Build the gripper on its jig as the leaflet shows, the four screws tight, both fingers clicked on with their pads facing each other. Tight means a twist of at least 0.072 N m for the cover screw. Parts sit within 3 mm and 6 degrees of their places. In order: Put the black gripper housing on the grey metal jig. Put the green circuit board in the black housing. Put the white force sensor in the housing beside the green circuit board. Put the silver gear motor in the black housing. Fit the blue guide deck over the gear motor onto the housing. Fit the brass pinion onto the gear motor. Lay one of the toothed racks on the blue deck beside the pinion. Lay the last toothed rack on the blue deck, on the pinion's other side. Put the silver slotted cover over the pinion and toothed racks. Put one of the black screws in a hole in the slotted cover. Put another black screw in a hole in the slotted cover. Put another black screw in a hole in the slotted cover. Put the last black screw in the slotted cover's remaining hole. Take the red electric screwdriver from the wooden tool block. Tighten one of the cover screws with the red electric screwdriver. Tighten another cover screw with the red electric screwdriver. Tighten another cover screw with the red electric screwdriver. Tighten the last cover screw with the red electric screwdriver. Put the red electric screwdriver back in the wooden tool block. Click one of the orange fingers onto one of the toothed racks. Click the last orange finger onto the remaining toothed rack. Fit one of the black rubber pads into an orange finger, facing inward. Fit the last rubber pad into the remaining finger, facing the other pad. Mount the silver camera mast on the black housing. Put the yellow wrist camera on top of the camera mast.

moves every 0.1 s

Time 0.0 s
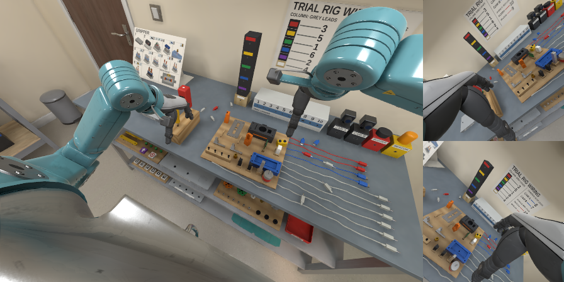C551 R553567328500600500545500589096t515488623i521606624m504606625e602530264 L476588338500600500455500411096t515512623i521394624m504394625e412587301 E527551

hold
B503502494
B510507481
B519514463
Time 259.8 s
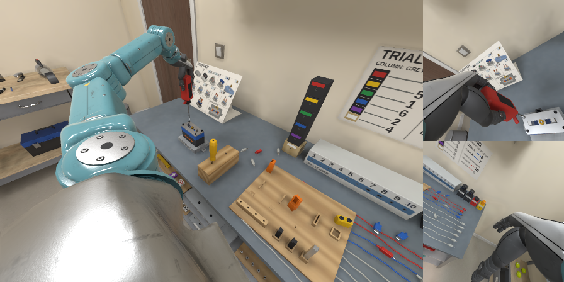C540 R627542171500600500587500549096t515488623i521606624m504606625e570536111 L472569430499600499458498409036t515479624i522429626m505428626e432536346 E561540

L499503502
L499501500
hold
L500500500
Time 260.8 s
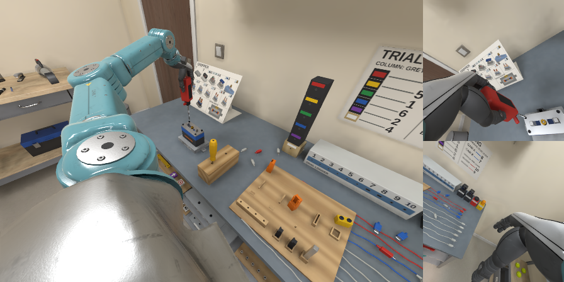C540 R627542171500600500587500549096t515488623i521606624m504606625e570536112 L471571431498600500458499409036t515479624i522429626m505428626e432536346 E561540

L500503500
L500502500
L500501500
L500501499
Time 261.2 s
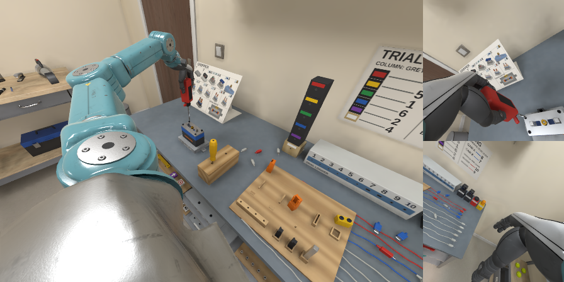C540 R627542171500600500587500549096t515488623i521606624m504606625e570536111 L471572431498600501458500409036t515479624i522429626m505428626e432536345 E561540

L500501499t506463487i498525492
L500502500
L499502500
hold
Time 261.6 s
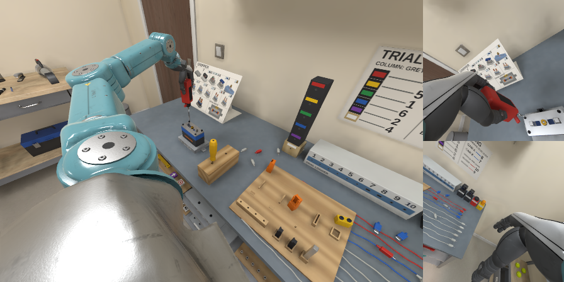C540 R627542171500600500587500549096t515488623i521606624m504606625e570536112 L471573432498600501458500409036t518480625i521429626m505429626e432536345 E561540

hold
Lt502462486
hold
L500501500
L500499500
L500496500
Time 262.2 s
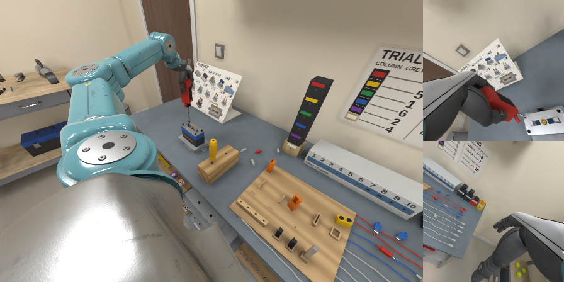C540 R627542171500600500587500549096t515488623i521606624m504606625e570536112 L471573431498600501458499409036t518480625i521429626m505429626e432536345 E561540

L500495501
L499496501t501462486
L499498501
L500500501
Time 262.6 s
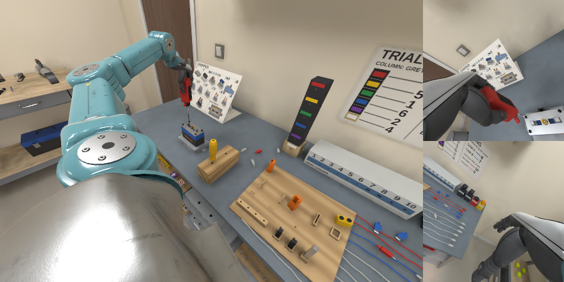C540 R627542171500600500587500549096t515488623i521606624m504606625e570536112 L471572432498600501458500409036t517479624i521429626m505429626e432536345 E561540

hold
L500501499
L500502499m500513495
L500502499t501463486
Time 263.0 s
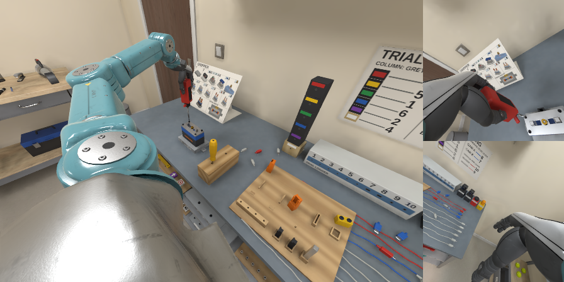C540 R627542171500600500587500549096t515488623i521606624m504606625e570536112 L471573432498600501458500409036t517479624i521429626m504429626e432536345 E561540

L500501500
hold
hold
hold
L500501500
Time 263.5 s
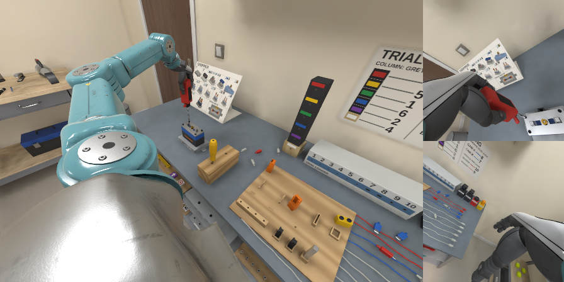C540 R627542171500600500587500549096t515488623i521606624m504606625e570536112 L471574432498600501458500409036t515479624i521429626m504429626e432536345 E561540

L500504500500501501500
L500506500500502501500
L500507500500503500500
L499508500
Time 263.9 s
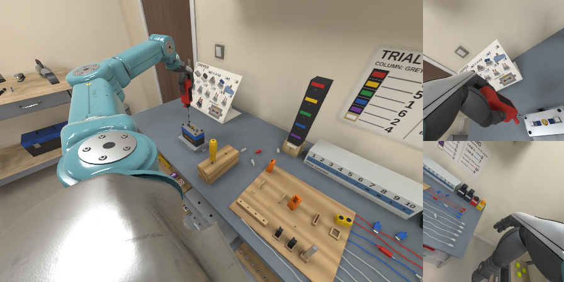C540 R627542171500600500587500549096t515488623i521606624m504606625e570536112 L471574432498600502455501411036t515479624i521429626m504429625e432536346 E561540

L498509500499502501500
L498510501499502501500
L499510501499502501500
L499509501499502501500
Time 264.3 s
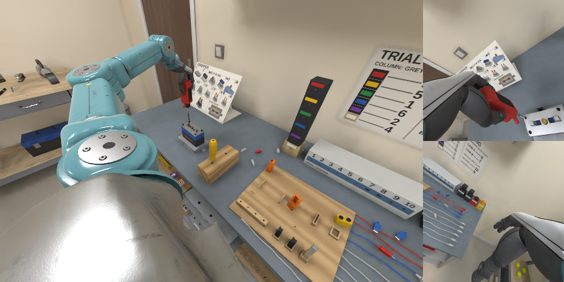C540 R627543171500600500587500549096t515488623i521606624m504606625e570536112 L471574432498600502453500412036t515479624i521429626m504429625e432536346 E561540

L499510501499503501500
hold
L498510501499502501500
L498510501499503501500
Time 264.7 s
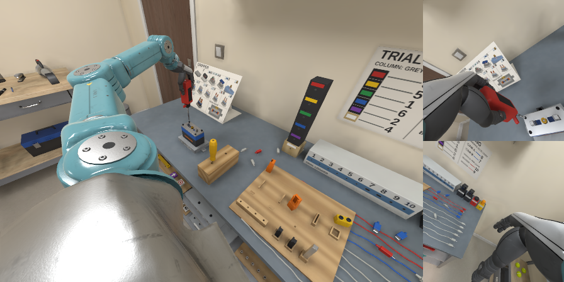C540 R627542171500600500587500549096t515488623i521606624m504606625e570536112 L471574432498600502450501414036t515479624i521429626m504429625e432536346 E561540

hold
L499509501499502501500
L499510501499502501500
L499510501499503501500
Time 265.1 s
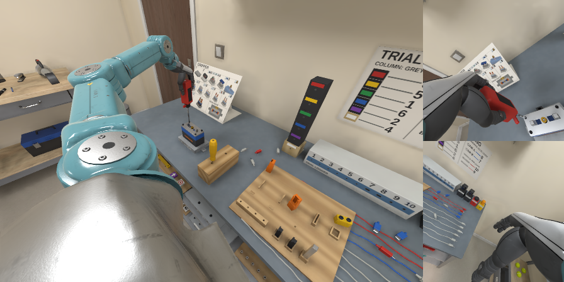C540 R627542171500600500587500549096t515488623i521606624m504606625e570536112 L471574432498600502447500415036t515479624i521429626m504429625e432536346 E561540

hold
L499510501499502501500
L498510501499502501500
L498510501499503501500
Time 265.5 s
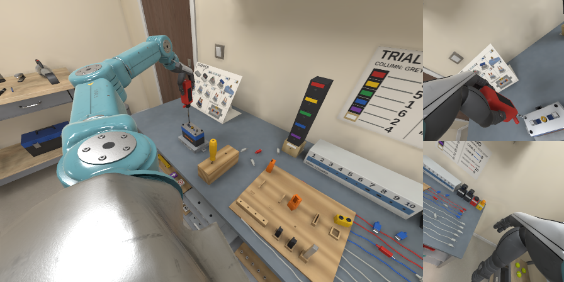C540 R627542171500600500587500549096t515488623i521606624m504606625e570536112 L471575432498600502444500417036t515479624i521429626m504429625e433536347 E561540

L498510501499503501500
hold
L499510501499502501500
L499510501499503501500
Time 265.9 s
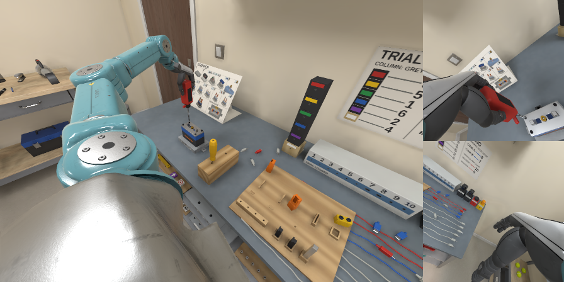C540 R627542171500600500587500549096t515488623i521606624m504606625e570536112 L471575432498600502441500419036t515479624i521429626m504429625e433536347 E561540

hold
L498510501499502501500
L498509501499502501500
L499509501499503501500
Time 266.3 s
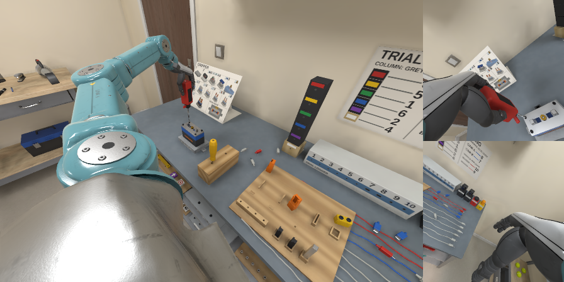C540 R627542171500600500587500549096t515488623i521606624m504606625e570536112 L471575432498600502440500420035t517479624i520429626m504429625e434537347 E561540

L499509500
L500500501500500500500
Lt492464487i501527491m501510497
Lt486464488i502528491m501508498
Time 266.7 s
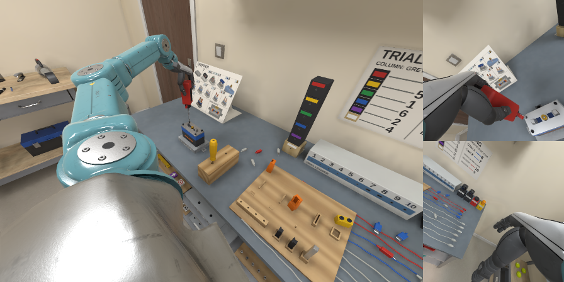C540 R627542171500600500587500549096t515488623i521606624m504606625e570536112 L471575432498600501441500419032t529478623i518428626m504433624e434536346 E561540

Lt484464488m501507498
Lt483464487
L501501500500501500500t481466488i502525492m501507497
L501501500500495500500t479472491i503521494m501505498
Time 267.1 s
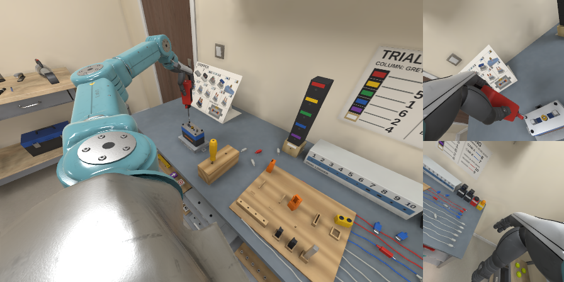C540 R627542171500600500587500549096t515488623i521606624m504606625e570536112 L471575432498600501443500418033t528478624i518428626m504433625e433536346 E561540

L501501500500487500500t480476493i503519495m501503499
L501501501500483500500t482479494i503517496m501503499
L500501501500483500500t484480495i502515497m501503499
L500501501500483500500t487481495i502514497
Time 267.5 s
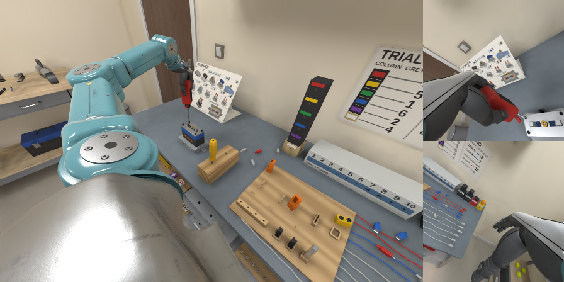C540 R627542171500600500587500549096t515488623i521606624m504606625e570536112 L471575432498600500466500406036t519480625i521428626m505430626e432536346 E561540

L500500501500482500500t489482495i501513497
L499500501500483500500t491483496i500512497
L499499501501485500500t494484496
L500498500501488500500i500511498
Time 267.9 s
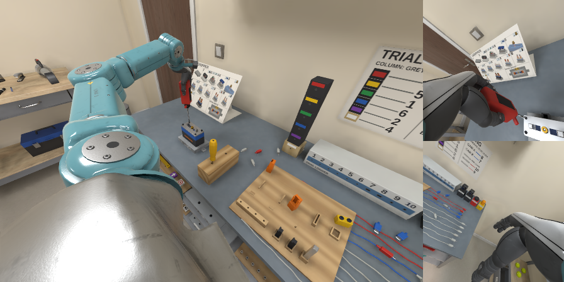C540 R627542171500600500587500549096t515488623i521606624m504606625e570536112 L471575433497600500488500401037t511480624i522429625m505428626e433536346 E561540

L500497500500492500500t499484497i500510498
L500496500500495500500
L500495500500497500500t503484497i499508498
Lm499507498
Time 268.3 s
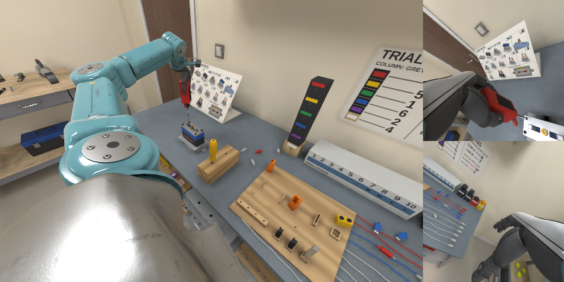C540 R627542171500600500587500549096t515488623i521606624m504606625e570536112 L471574433497600500498500400037t509481624i522430626m506428626e434536346 E561540

Lt504484498
Lt504484497
hold
L500498499t504481496i499511497m500508497
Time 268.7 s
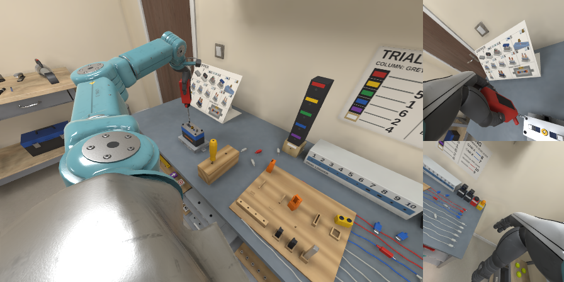C540 R627542171500600500587500549096t515488623i521606624m504606625e570536111 L471574433497600500497500400037t511481624i522429626m505428626e434536346 E561540

L498492497500503500500t506470492i499518495m500511496
L496486495500507500500t507462487i499524492m500514495
L493487492500512500500
L491492489500516500500t505462486
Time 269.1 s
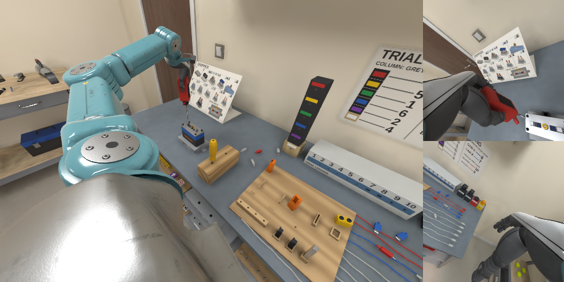C540 R627542171500600500587500549096t515488623i521606624m504606625e570536112 L469570430497600500485500401036t514480624i522430626m505428625e431535345 E561540

L489496487500519500500t505462486
L489498487500519500500t506462486
L490499489500515500500
L493501491500511500500
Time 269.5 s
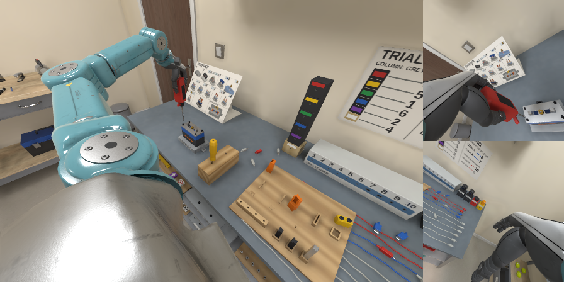C540 R627542171500600500587500549096t515488623i521606624m504606625e570536112 L464569425497600501461500408036t514479624i522429626m505428625e424534340 E561540

L496501495500506499500
L498501498499502500500
hold
hold
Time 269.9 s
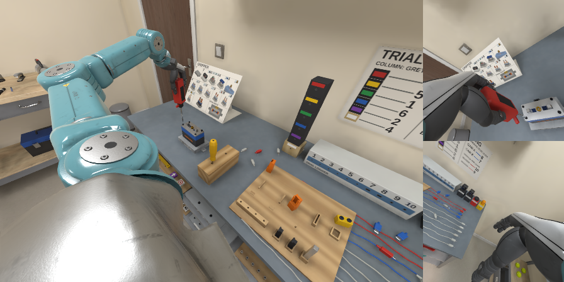C540 R627542171500600500587500549096t515488623i521606624m504606625e570536111 L464570424497600501458500409036t515479624i522429626m505428625e423534339 E561540

hold
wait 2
L500501500
L500503499501500500500
L500504499t506462486
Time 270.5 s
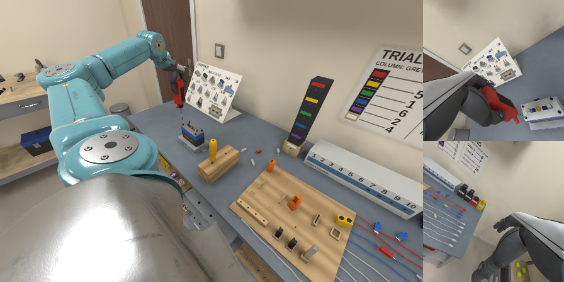C540 R627542171500600500587500549096t515488623i521606624m504606625e570536111 L464571424497600502458500409036t515479624i522429626m505428625e423534338 E561540

L500503500501500500500
L500502500
L500502500
L500501500
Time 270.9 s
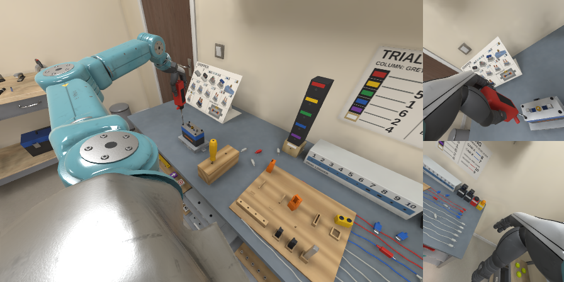C540 R627542171500600500587500549096t515488623i521606624m504606625e570536111 L464573425497600502458501409036t516480625i522429626m505429625e422534338 E561540

L500501500e500504500
L500501499
L500502499
L500501500
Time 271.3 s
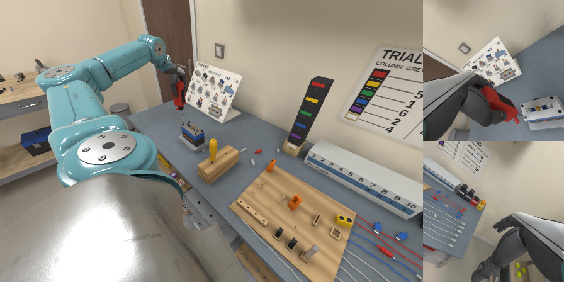C540 R627542171500600500587500549096t515488623i521606624m504606625e570536111 L464573424497600502458501409036t516480625i522429626m505429625e422535338 E561540

L500500500
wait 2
L500501500
L500504500500501500500
L500506500500502500500
L499508500500503501500
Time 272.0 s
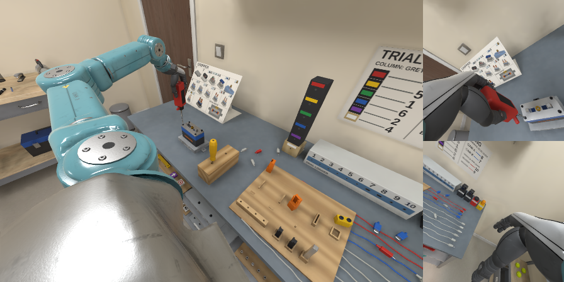C540 R627542171500600500587500549096t515488623i521606624m504606625e570536112 L464574425498600503457501410036t516480625i522429626m505429625e422535339 E561540

hold
L499509501499502501500
L499509501499502500500
L499510501499503500500
